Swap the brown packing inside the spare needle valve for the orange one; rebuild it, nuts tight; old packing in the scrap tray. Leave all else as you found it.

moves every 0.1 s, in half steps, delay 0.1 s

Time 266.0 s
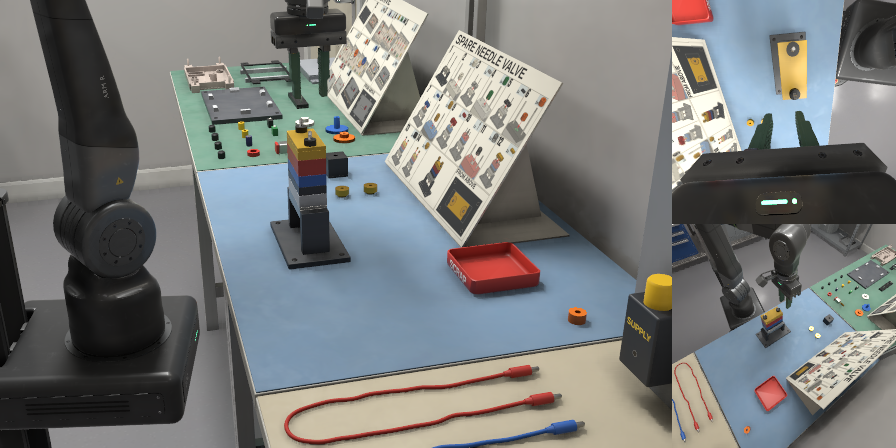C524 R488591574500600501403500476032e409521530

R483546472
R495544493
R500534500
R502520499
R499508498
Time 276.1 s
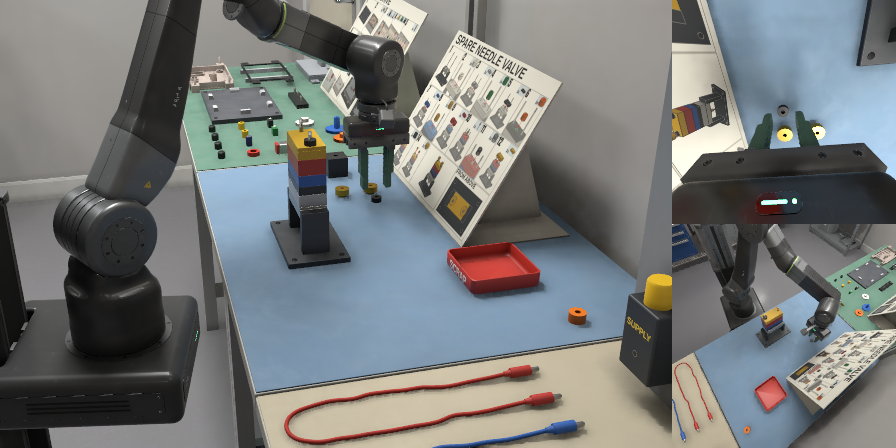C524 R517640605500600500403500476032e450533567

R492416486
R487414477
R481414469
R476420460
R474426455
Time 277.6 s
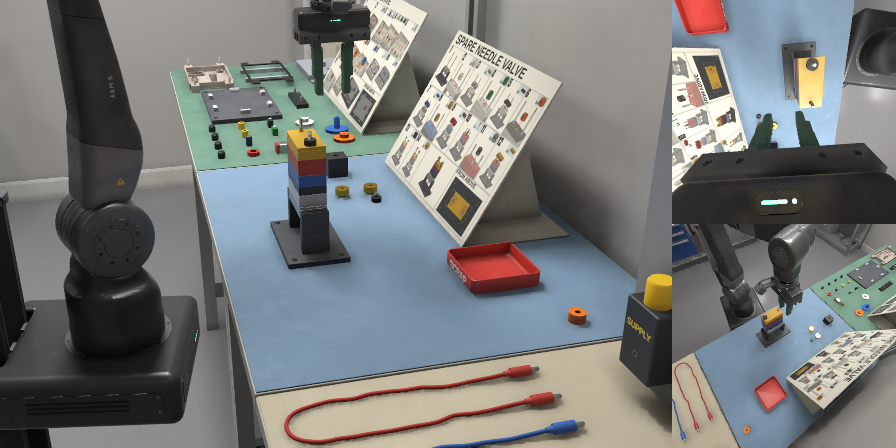C524 R497588569500600500403500476032e414521534

R467514421
R475532437
R481550458
R490552480
R495544493
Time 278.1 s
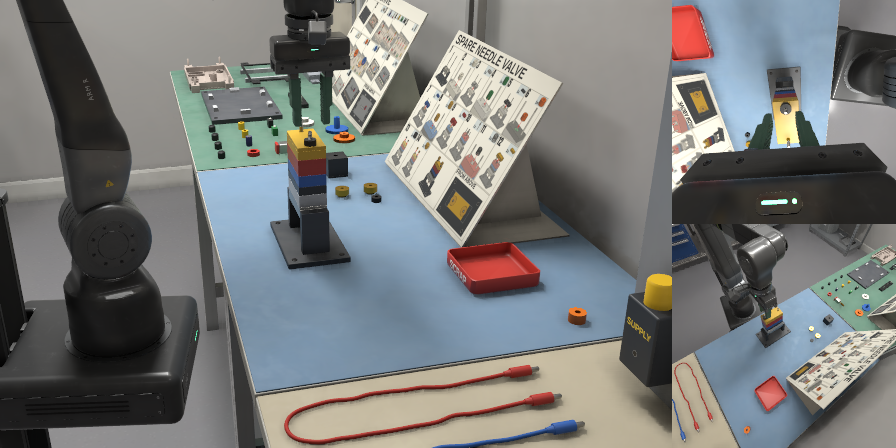C524 R490596553500600501403500476032e403521529

R500532500
R501520502
hold
R500502500
hold
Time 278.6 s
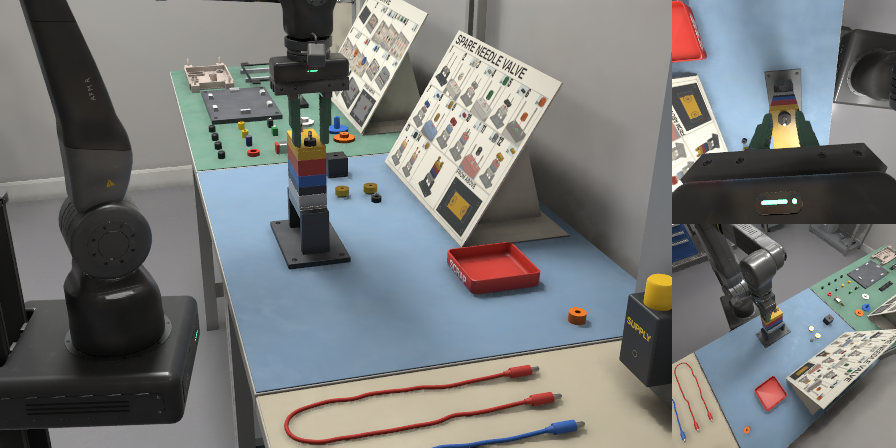C524 R490603553500600500403500476032e404521529

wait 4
R501500502
hold
hold
hold
R499502498
R499502498500500500497
hold
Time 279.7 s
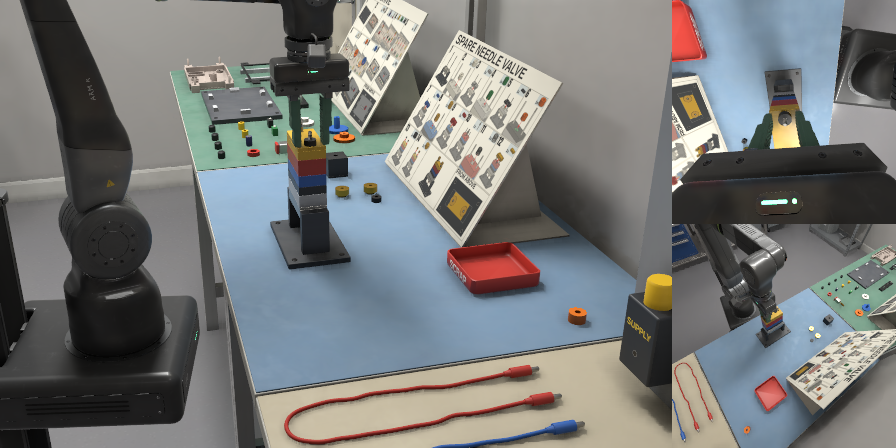C524 R490603553500600500403500476032e404521529

hold
R500500500500500500497
hold
R500500500500500500497
hold
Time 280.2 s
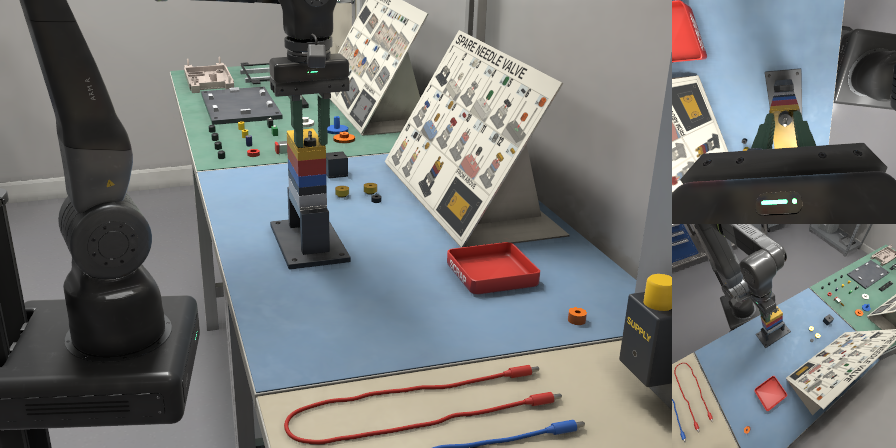C524 R490603553500600500403500476024e404521529

R499500498500500500497
hold
R500500500500500500497
hold
R500500500500500500497
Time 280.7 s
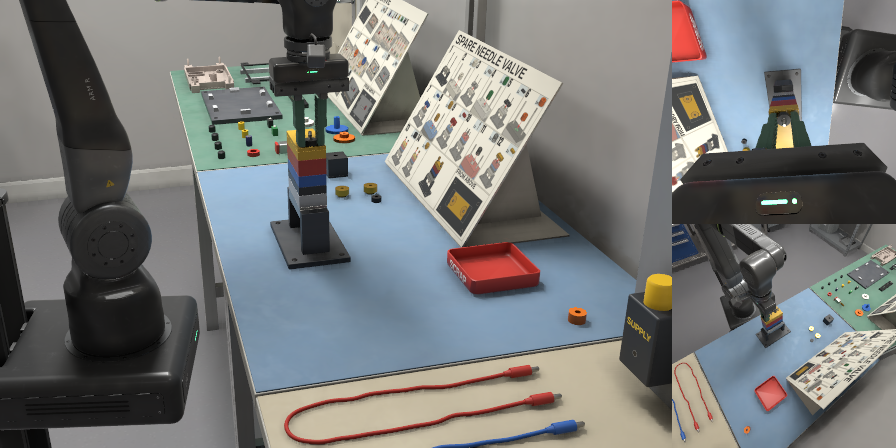C524 R490603553499600500403499476018e404521529

hold
R500500500500500500497
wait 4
R500492500
R500484500
R500470500
R501460504
R510458520
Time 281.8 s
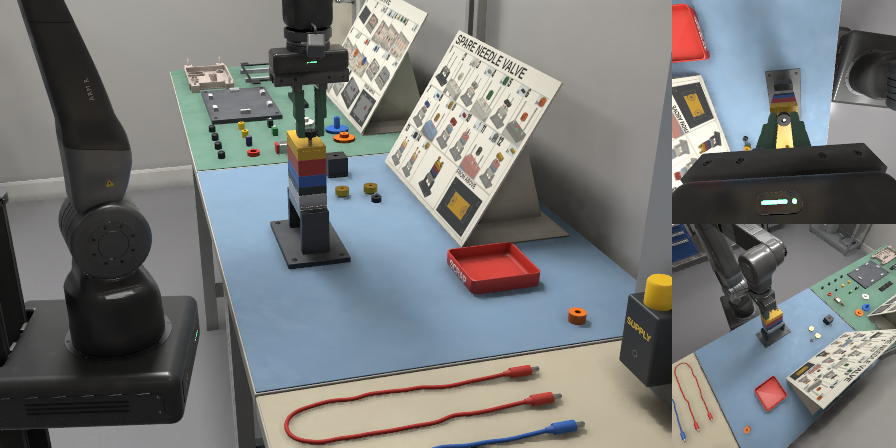C524 R490598553500600500403500476018e403521529

R520462539
R529474562
R535488579
R539502588
R537512589
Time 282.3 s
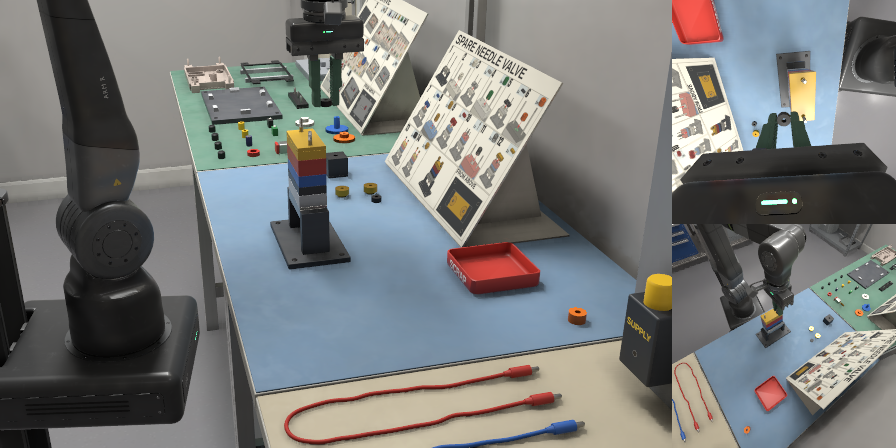C524 R497591568499600499403499476018e410521532

R528528583
R520544578
R511556573
R506562569
R503568561
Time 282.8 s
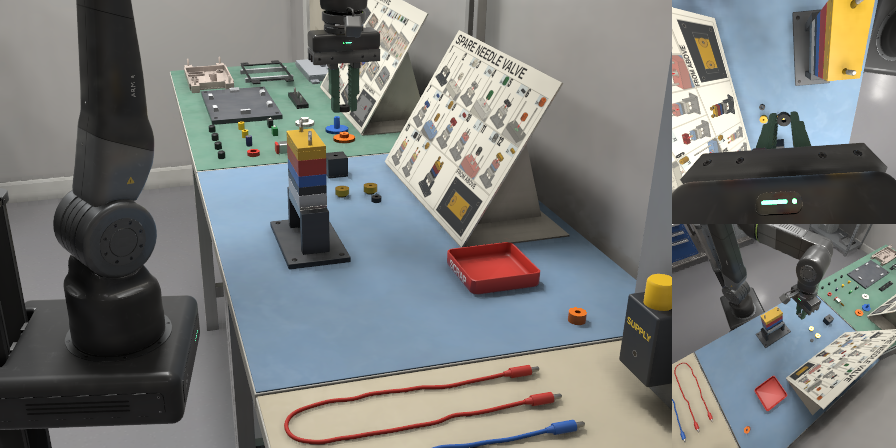C524 R503602590499600499403499476018e425522544

R502574553
R503582540
R500588528
R500590515
R500590506
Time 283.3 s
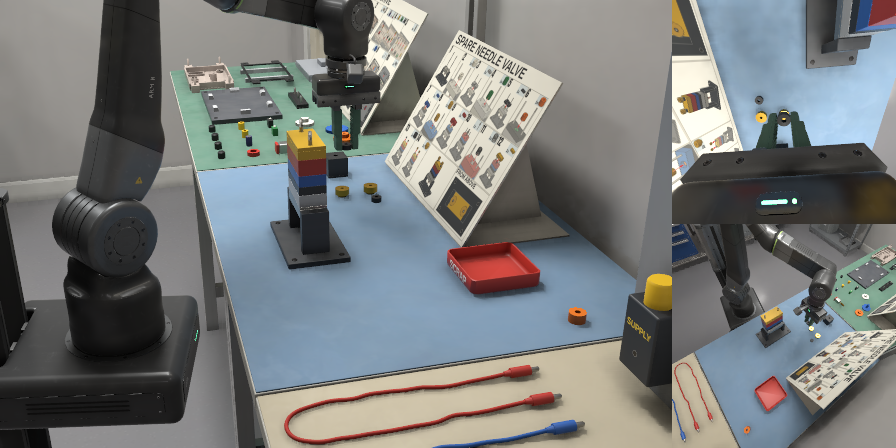C524 R504624602499600499403499476018e434525555

R501582502
R502568499
R501554497
R499542498
R499528498
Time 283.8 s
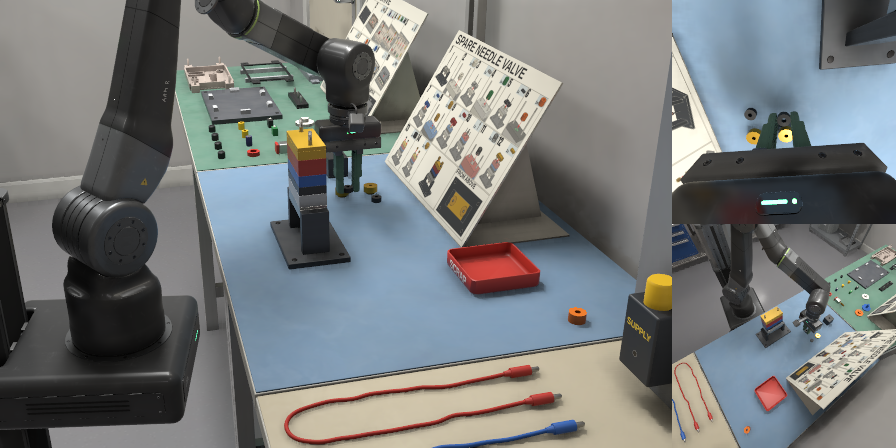C524 R504643602499600500403499476018e442529563

R499516498
R499506498
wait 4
R499498496
hold
hold
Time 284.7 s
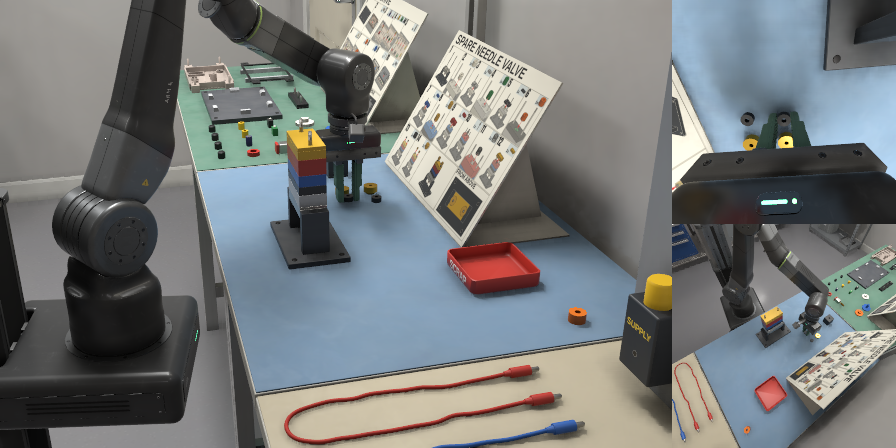C524 R504647602499600500403499476018e443530564

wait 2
R497502499
R497504499
R497506499
R499506498
R499506498
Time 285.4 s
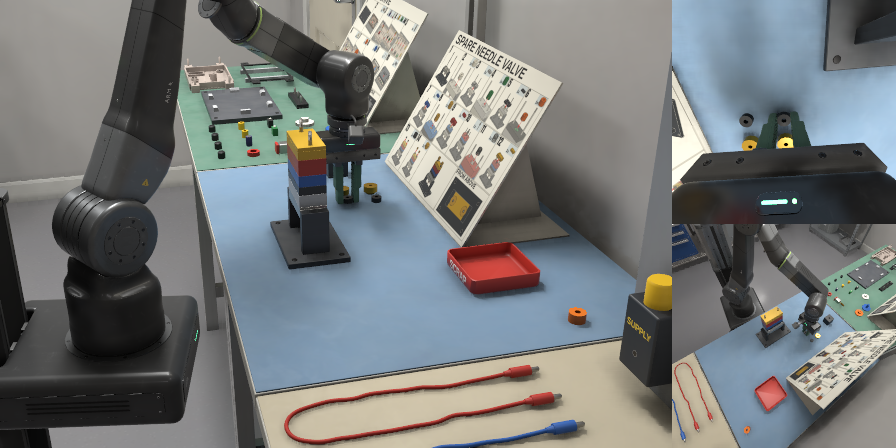C524 R504648602499600500403499476018e444530565

R499506498
R497506499
R499498498
hold
hold
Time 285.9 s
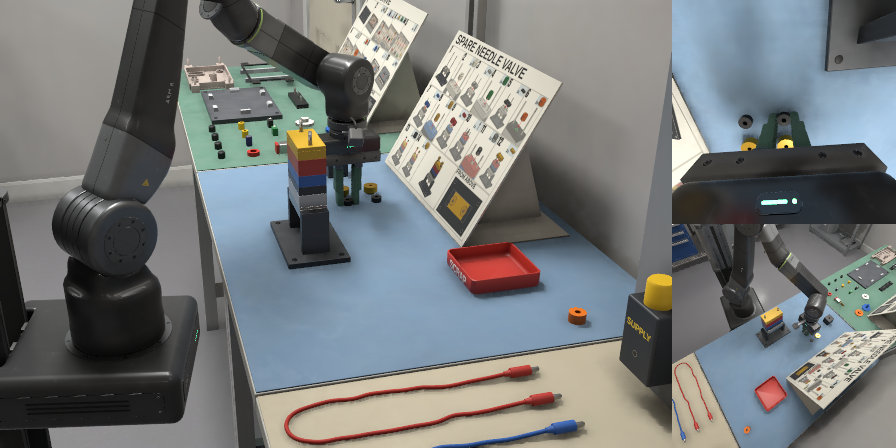C524 R504649602500600500403499476018e444530565

hold
hold
hold
R499500498500500500514
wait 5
R499490498
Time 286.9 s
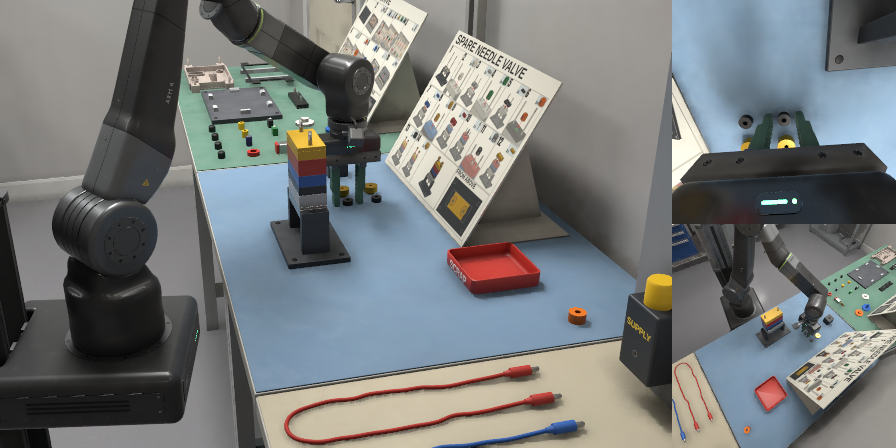C524 R504649602499600500403499476032e444530565

R499478498500500500526
R497464499
R497450499
R497434497
R496422495
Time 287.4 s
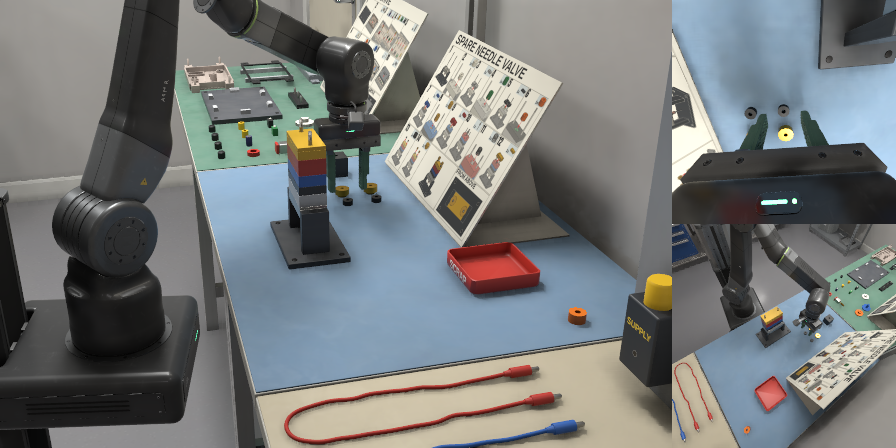C524 R504640602499600500403499476057e441528562

R494414491
R493412488
R490410480
R487410473
R484416464
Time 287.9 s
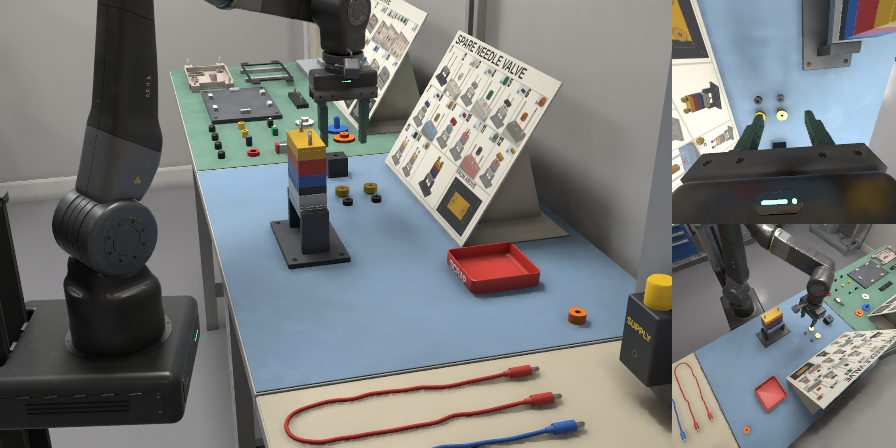C524 R502616599500600500403500476058e432524552

R483422457
R483424451
R481426447
R480432439
R480442433
